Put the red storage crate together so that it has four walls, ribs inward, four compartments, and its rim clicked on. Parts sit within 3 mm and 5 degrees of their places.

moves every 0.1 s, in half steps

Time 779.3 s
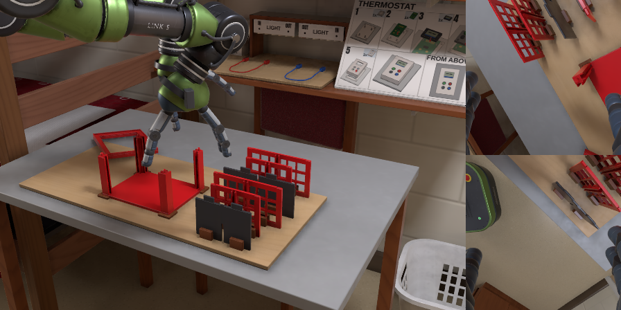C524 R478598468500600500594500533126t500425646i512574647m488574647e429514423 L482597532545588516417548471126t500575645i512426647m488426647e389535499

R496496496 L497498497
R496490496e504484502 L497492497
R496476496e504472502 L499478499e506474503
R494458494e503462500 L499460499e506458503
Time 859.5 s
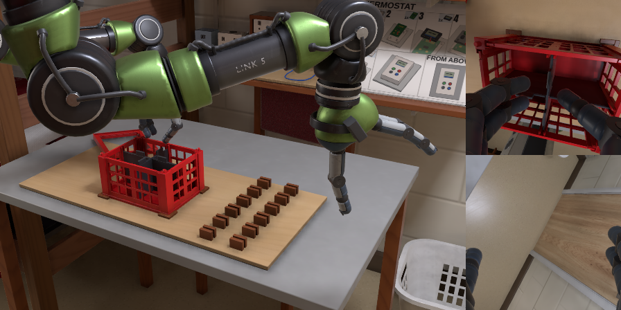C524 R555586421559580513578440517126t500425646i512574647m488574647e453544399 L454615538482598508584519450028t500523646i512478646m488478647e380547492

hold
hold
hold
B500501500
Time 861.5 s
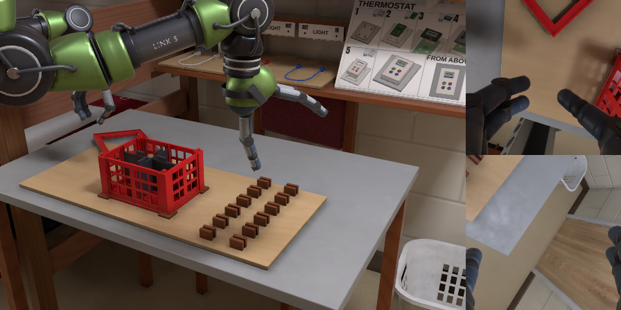C524 R522586461557580520576440526126t500425646i512574647m488574647e424544427 L408614565481598505590520460028t500523646i512478646m488478647e340547510

hold
hold
hold
hold
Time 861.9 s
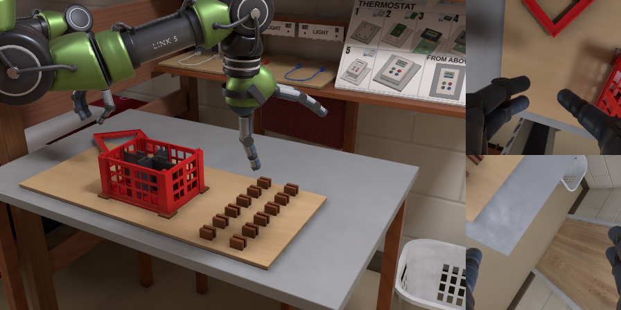C524 R523587461557580520576440526126t500425646i512574647m488574647e424544427 L409614565481598505590520460028t500523646i512478646m488478647e340547510

hold
hold
L501498516499490498500t500504500i500496500m500496500
L507498536499476498500t500512500i500487500m500487500
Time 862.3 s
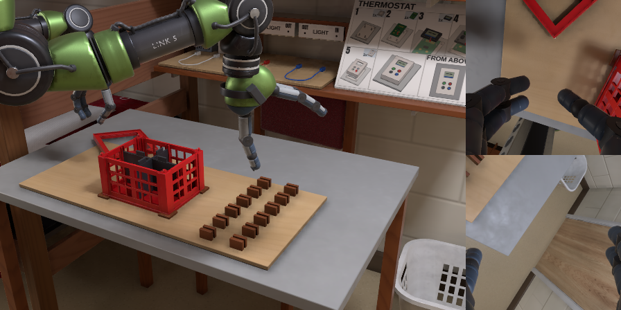C524 R522586461557580520576440526126t500425646i512574647m488574647e424544427 L409614566481598505591519463031t500525646i512477646m488477647e340547510

L516498573497452495500t500520500i500479500m500479500
L521500606497430492500t500525500i500474500m500474500
L527500633498412489500t500528500i500472500m500472500
L527502645500402488500t500526500i500473500m500475500
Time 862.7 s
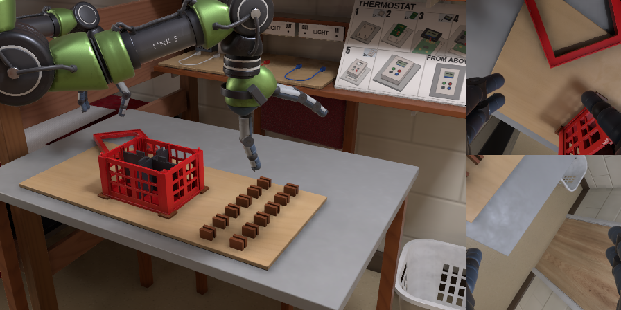C524 R523587461557580520576440526126t500425646i512574647m488574647e424544427 L412614583485599496599515501089t500554646i512448647m488448647e347547518

L526508643501402490500t500524500i500478500m500477500
L523520631502410489500t500515500i500486500
L518542601505432492500t500510499i500490499m500489499
L512566566504456495500
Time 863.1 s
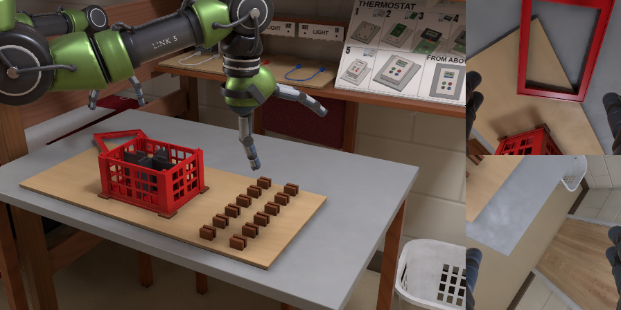C524 R523586461557580520576440526126t500425646i512574647m488574647e424544427 L416619604494599490588510547126t500574646i512428647m488428647e355546530

L506584534503476498500
L503590512i500499500
L501576502
L499554496
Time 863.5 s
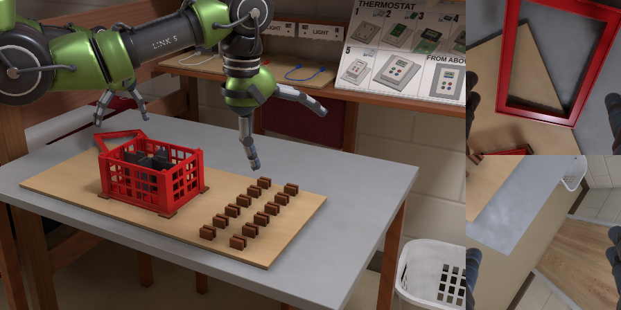C524 R523586461557580520576440526126t500425646i512574647m488574647e423544427 L417633607495599490584510553126t500575646i512426646m488426647e359544536

L499528498
hold
hold
hold
hold
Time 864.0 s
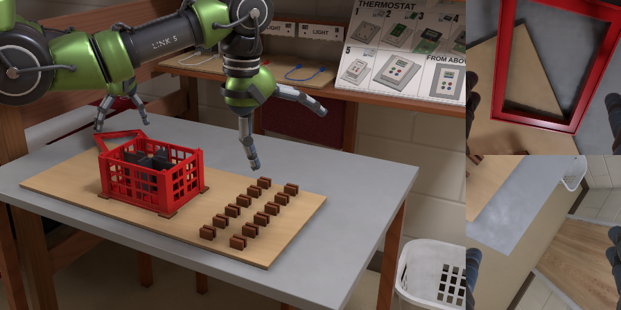C524 R523586461557580520576440526126t500425646i512574647m488574647e423544427 L417635607495599491584509553126t500575646i512426646m488426647e360544537

Lt500502499i500498499m500499499
Lt500509496i500491496m500491496
Lt500519489i500481490m500481490
Lt500524484i500476485m500475485
Lt500520484i500479485m500479485
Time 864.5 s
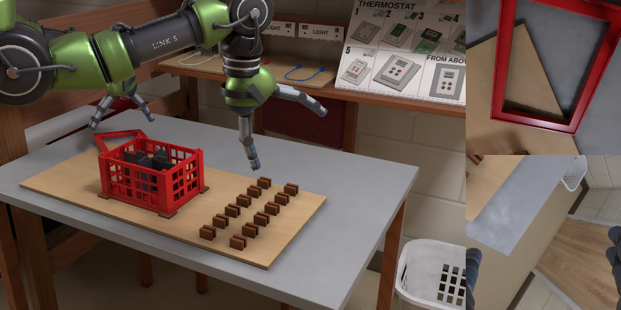C524 R523586461557580520576440526126t500425646i512574647m488574647e423544427 L417635607495599491584509553126t500595634i512407636m488406636e360544537

Lt500512490
hold
Li500498498m500498498
hold
L497506499t500495504i500506504m500506504
